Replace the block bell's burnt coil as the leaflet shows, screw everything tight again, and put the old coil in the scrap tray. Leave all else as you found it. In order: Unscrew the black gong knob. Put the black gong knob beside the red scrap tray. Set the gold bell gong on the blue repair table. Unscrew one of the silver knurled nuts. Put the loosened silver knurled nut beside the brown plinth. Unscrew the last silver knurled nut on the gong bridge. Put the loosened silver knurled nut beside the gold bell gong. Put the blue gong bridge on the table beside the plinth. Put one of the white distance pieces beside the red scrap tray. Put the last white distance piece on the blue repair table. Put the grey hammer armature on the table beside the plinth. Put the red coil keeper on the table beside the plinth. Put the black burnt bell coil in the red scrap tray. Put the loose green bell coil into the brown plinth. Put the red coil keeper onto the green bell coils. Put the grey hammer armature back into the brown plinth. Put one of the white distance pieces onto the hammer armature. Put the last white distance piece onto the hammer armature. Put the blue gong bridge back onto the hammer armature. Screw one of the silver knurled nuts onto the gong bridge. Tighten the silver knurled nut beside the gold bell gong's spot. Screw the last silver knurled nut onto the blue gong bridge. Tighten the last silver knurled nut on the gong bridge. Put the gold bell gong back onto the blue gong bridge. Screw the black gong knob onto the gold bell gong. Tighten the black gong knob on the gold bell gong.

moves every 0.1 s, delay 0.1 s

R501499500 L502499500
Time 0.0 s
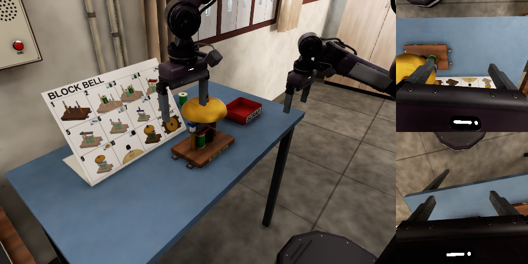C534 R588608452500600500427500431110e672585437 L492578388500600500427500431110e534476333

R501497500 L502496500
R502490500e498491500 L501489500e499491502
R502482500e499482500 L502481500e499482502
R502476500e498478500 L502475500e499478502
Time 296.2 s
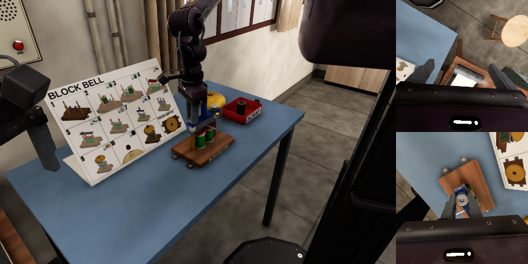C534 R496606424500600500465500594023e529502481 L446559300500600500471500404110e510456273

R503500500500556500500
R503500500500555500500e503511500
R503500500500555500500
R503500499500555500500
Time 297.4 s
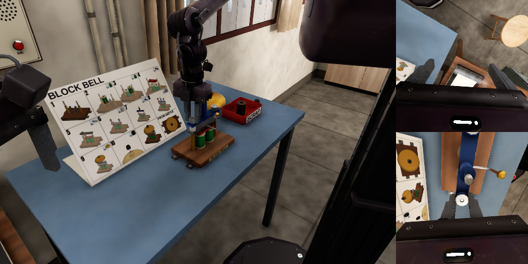C534 R496606424500600500582500443023e533511482 L446559300500600500471500404110e509456273

R501500499500556500500e499500499
R501500500500556501500e499500499
R501500500500555501500
R501500500500552501514
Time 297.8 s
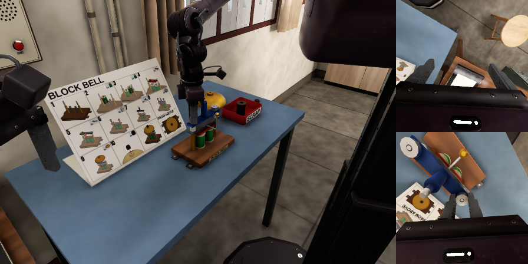C534 R496606424500600500512500401023e533511482 L446559300500600500471500404110e509456273

R501500500500537500513e502506499
R501500501500520500500
R501500501500508501500
hold
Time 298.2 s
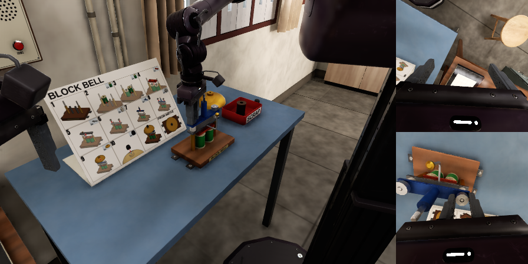C534 R496606423501600500457500410034e534513482 L446559300500600500471500404110e509456273

hold
hold
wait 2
R501500500500476500500
R501499500500452500500
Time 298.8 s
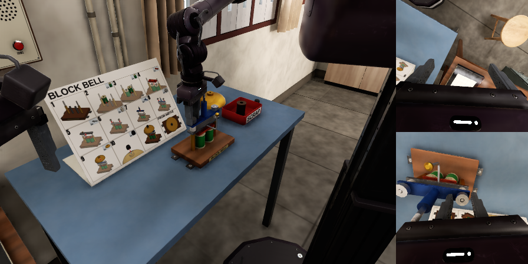C534 R496606424500600500456500410036e534514482 L446559300500600500471500404110e509456273

R501499501500444500500e492486498
R501499501500444500500
R501499500500444500500
R502499500500444500500
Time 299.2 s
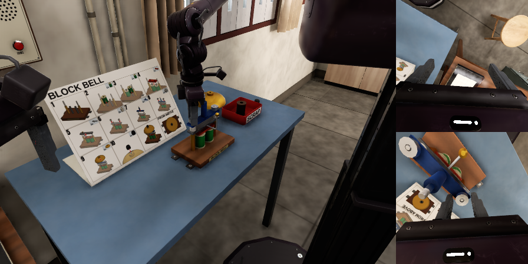C534 R496606424500600500532500405036e532509482 L446559300500600500471500404110e509456273

R501500500500444500500e493486497
R501500501500444500500
R501499501500444500500
R502499500500444500500e493486495
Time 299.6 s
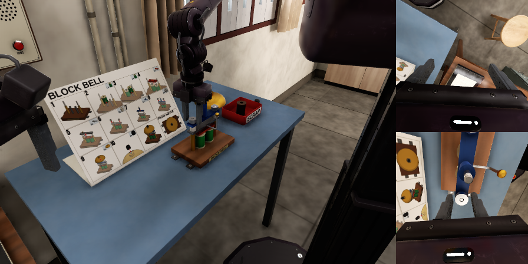C534 R496606423500600500593500462036e529503480 L446559300500600500471500404110e509456273

R502499501500443500500
R502499501500444500500
R501499500499444500500e493485493
R501499500499444500500
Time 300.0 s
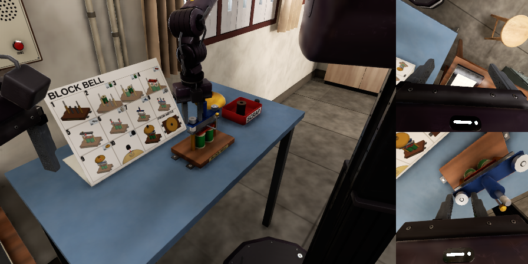C534 R496606423500600500589500545036e527497478 L446559300500600500471500404110e509456273

R501499501500444501500
R501500501500444500500e496492495 Le498500503
R501499502500444500500
R501499501500444500500e499499499 Le497500503
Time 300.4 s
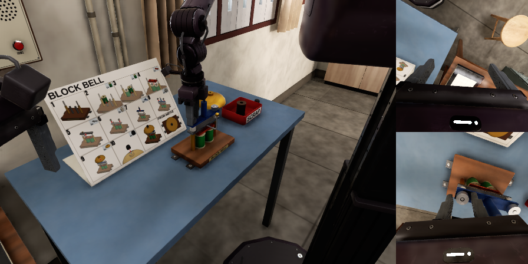C534 R496606423500600500524500597036e524492476 L446559300500600500471500404110e509456274

R501499500500444500500e500503500 Le497499503
R502500501500444500500e499500500
R501500500499444500500e500502500 Le497501502
R501500500500444500500e500502500 Le497500502
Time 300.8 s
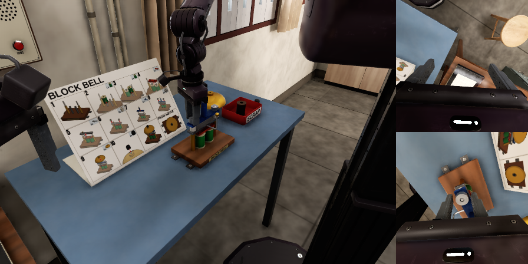C534 R496606424500600500442500582036e524491475 L446559300500600500471500404110e509456274

R501499500500444500500e498499499
R502499500500444500480e498497498
R502499500500444500500e499500500
R501500501500447500500e499500500
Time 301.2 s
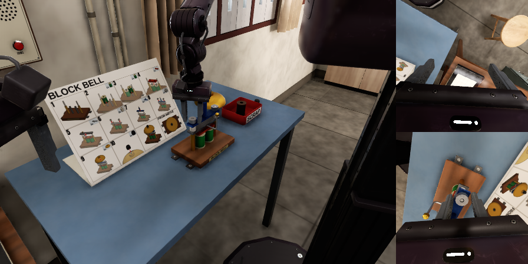C534 R496606423500600500400500510036e524491475 L446559300500600500471500404110e510456274

R501500502500467500500
R501499501500493500500
R501499501500522500500
R501500501500545500500
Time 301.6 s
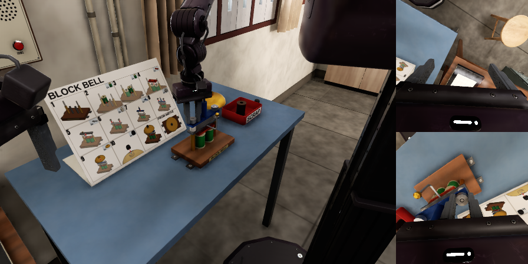C534 R496606423500600500408500462023e524491475 L446559300500600500471500404110e509456274

R501499501500554500500
R502499501500555500490
R502499501500555500500
R502499501500556500500
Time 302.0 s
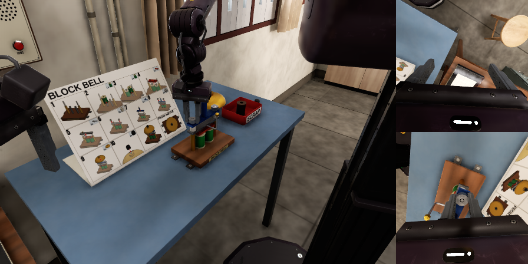C534 R496606423500600500406500535023e526497478 L446559300500600500471500404110e509456274

R502499500500556500500
R503499500500555500500e503509501
R503499500500555500500
R503499500500555500500e503509501
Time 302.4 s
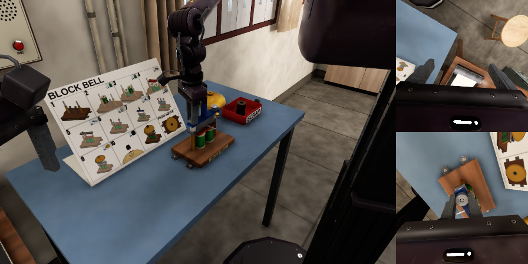C534 R496606424500600500464500593023e529503480 L446559300500600500471500404110e509456273

R503499500500555500500
R503499500500555500500
R503499500500555500500
R503499499500555500500
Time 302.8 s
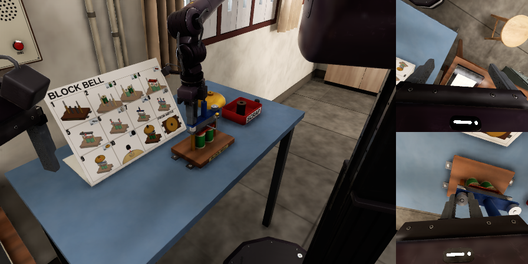C534 R496606424500600500546500589023e531508482 L446559300500600500471500404110e510456273

R503499499500555500500e502509498
R503499499500555500500e499503497
R502499499500555500500e496496497
R502499499500556500500
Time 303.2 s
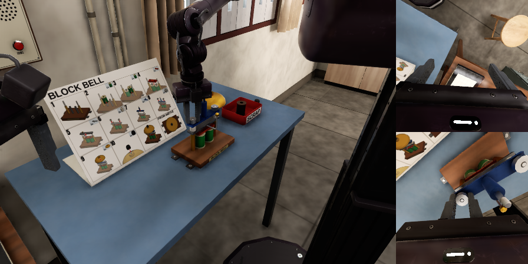C534 R496606424500600500597500525023e533511482 L446559300500600500471500404110e509456273

R502499499500555500500e497499497
R502499499500555500500e497498498
R502499499500555500500e498500498
R501499499500555500500e498500498
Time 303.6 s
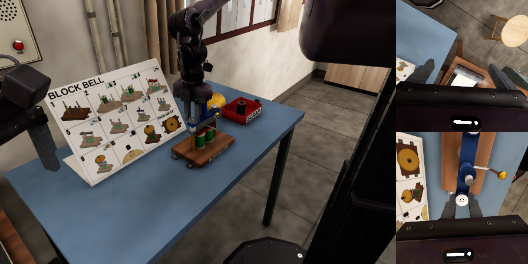C534 R496606424500600500583500444023e533511482 L446559300500600500471500404110e509456274

R501499499500555500500e499503498
R501499499500556500500e498499499
R501499499500556500500
R501499500500552500514e502507499
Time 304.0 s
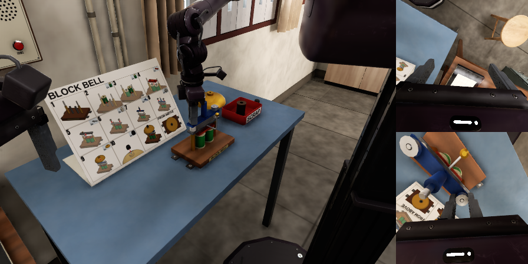C534 R496606424500600500513500401023e533511482 L446559300500600500471500404110e509456274

R501499500500536500513
R501499500500519500500
R501499500500508500500
hold
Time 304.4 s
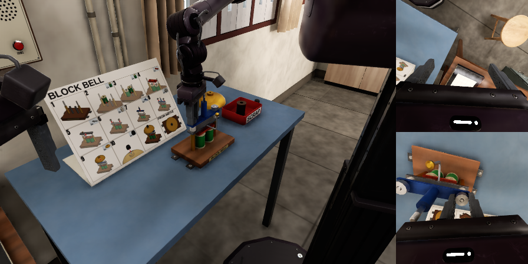C534 R496606423500600500458500409033e534514482 L446559300500600500471500404110e509456274

hold
hold
hold
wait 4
R502500502499477500500
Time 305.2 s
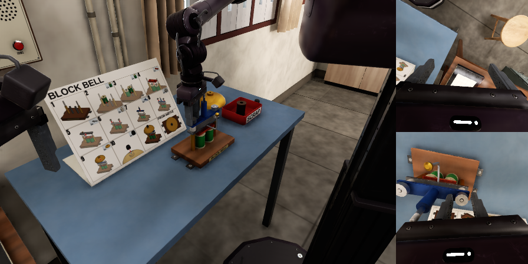C534 R496606423500600500457501410036e534514482 L446559300500600500471500404110e509456274

R502500502499453500500e495489500
R501499501500445501500
R501499500500444501500
R501499500500443500500e493487497
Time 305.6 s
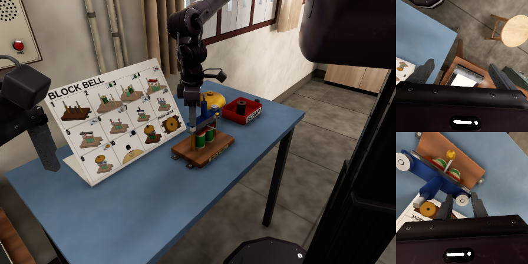C534 R496606424500600500511500401036e533510482 L446559300500600500471500404110e509456274

R501499501500444500500
R501499501500444500500
R502499501500444500500e492486495
R501499501500444500500
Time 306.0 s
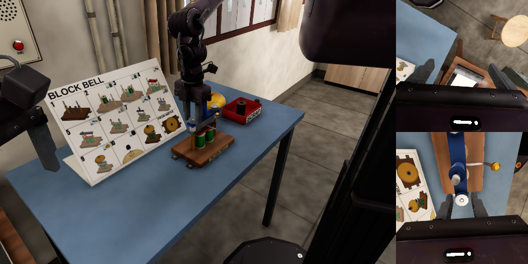C534 R496606424500600500583500444036e530505481 L446559300500600500471500404110e509456274

R501499501500444500500
R501499500500444500500e493484495
R502500500500444500500
R501500501500444500500
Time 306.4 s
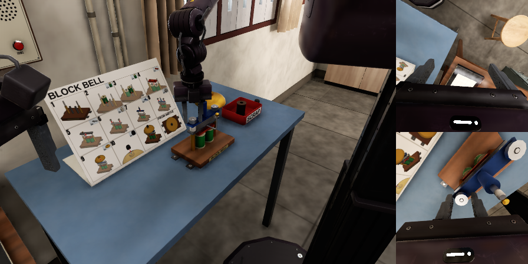C534 R496606424500600500597500526036e527498479 L446559300500600500471500404110e509456274

R501499501499444500500e493485492
R501499501499444501500
R502499501500444501500e497494496 Le497499503
R502499501500444500500e499500499 Le497499503
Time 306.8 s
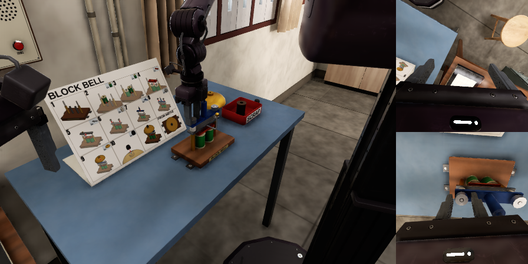C534 R496606424500600500544500590036e524492476 L446559300500600500471500404110e509456274

R502499501500444500500e498499499
R501499500500444500500e499501499 Le496502503
R501499500500444500500
R501500500500444500500e498499499
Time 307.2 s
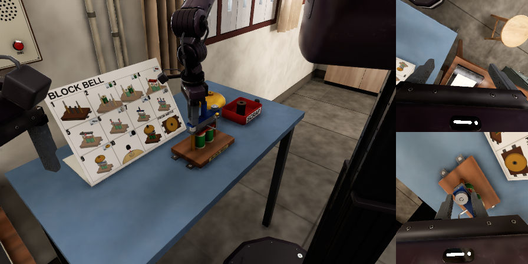C534 R496606424500600500460500592036e524491476 L446559300500600500471500404110e509456274

R502500500500443500500e501506501 Le496501503
R502500501500444500500e500503501
R501499501500444500480e500501500 Le497501503
R501499501500444500500
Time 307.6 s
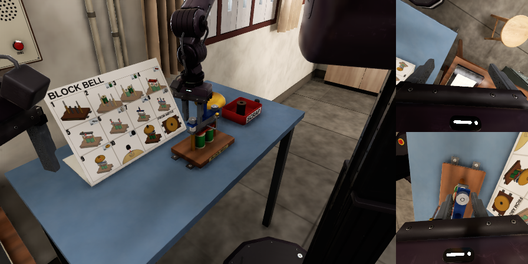C534 R496606424500600500405500530036e524491476 L446559300500600500471500404110e510457273

R501499501500448500500
R501500501500467500500
R502500500500493499500
R502500501500523500500
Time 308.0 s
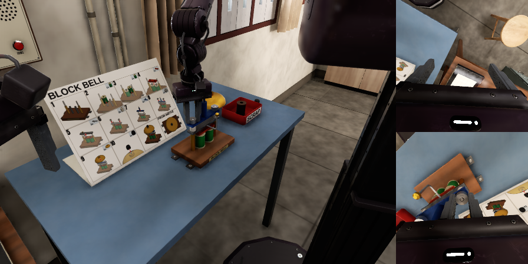C534 R496606424500600500408500461023e523488474 L446559300500600500471500404110e510457273

R502500501499546500500
R502500501499556500490
R502500501500558500500
R502500500500557500500
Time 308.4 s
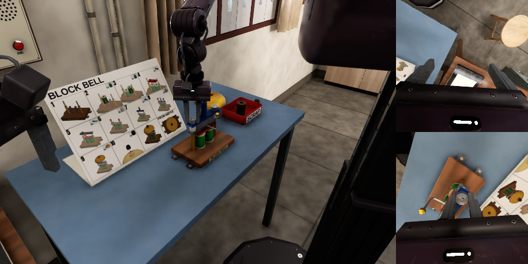C534 R496606424500600500401500516023e525493477 L446559300500600500471500404110e510457273

R501500500500557500500
R501500500500557500500
R501500500500557500500
R501500501500557500500
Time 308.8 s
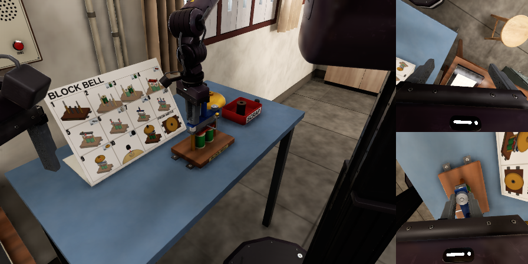C534 R496606424500600500449500586023e528501480 L446559300500600500471500404110e510457273

R501500501500557500500e505511502
R501500501500557500500
R501500501500557500500
R501500501500557500500
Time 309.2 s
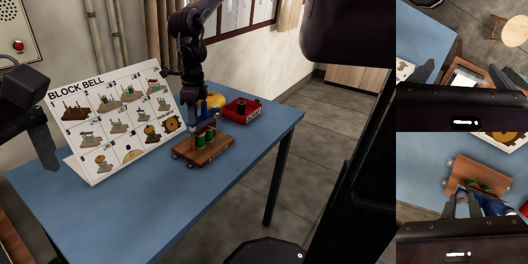C534 R496606424500600500533500594023e531507481 L446559300500600500471500404110e509456273

R501500502500557500500
R502500502500557500500e502505500
R502500502500557500500e499499499
R502500502500557500500
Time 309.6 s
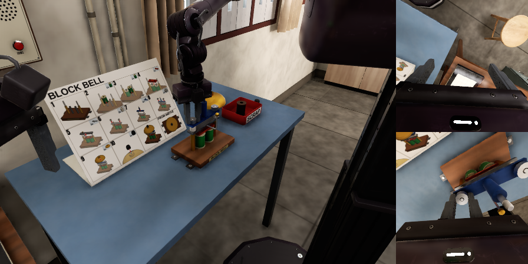C534 R496606423500600500594500535023e533511482 L446559300500600500471500404110e509456273

R502500503500557500500e499500499
R502500503500557500500
R502500502500558500500e497498498
R502500502500559500500
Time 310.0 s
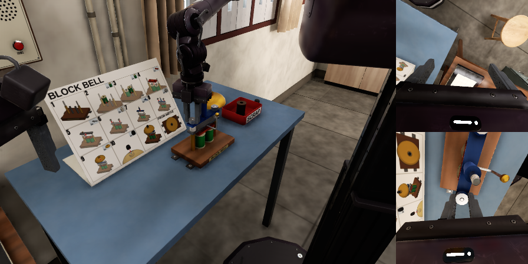C534 R496606423500600500588500453023e534512482 L446559300500600500471500404110e509456273

R502500502500555500500e497497498
R502500501500535500490
R500500501500513500500
R500500501
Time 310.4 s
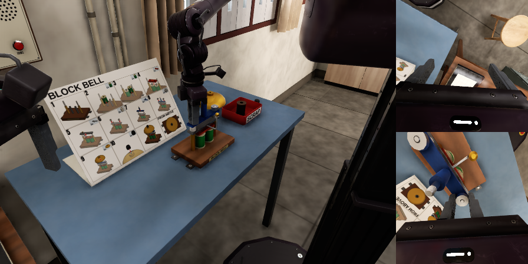C534 R496606424500600500535500406025e533511482 L446559300500600500471500404110e509456274

hold
hold
hold
hold
R500500501500521500500e499502498
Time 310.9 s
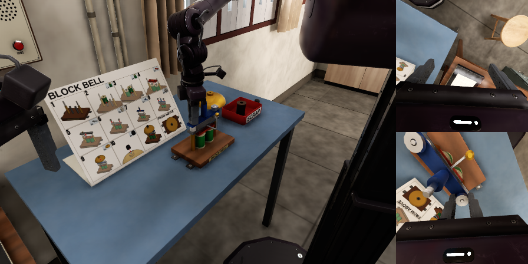C534 R496606424500600500532500405024e533511482 L446559300500600500471500404110e509456274

R500500501500543500500
R501500501500551500500
R501500502500550500500e503508499
R501500502500531500500
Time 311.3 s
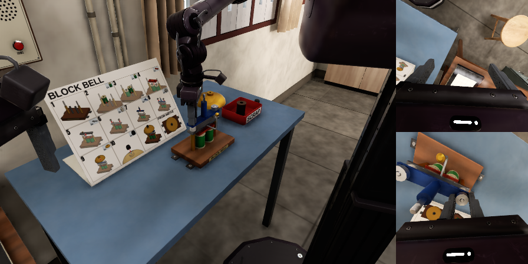C534 R496606424500600500474500403026e534514482 L446559300500600500471500404110e509456274

R502500502500511500500
hold
hold
R502500501501500500516
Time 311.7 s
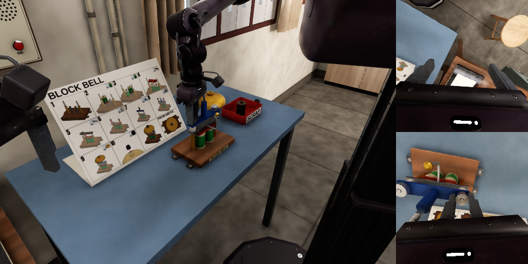C534 R496606424500600500456500410024e535515482 L446559300500600500471500404110e509456273

hold
hold
hold
hold
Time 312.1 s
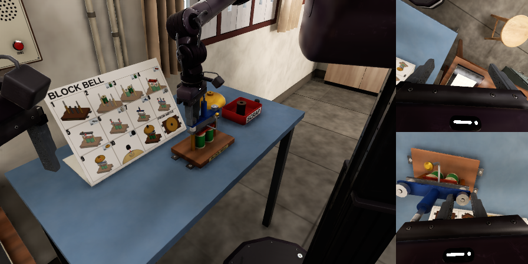C534 R496607424500600500456501410040e535515482 L446559300500600500471500404110e509456274

hold
R501492500500495500476
R502479500499486500500e495482503
R502469501499480501509e492466505
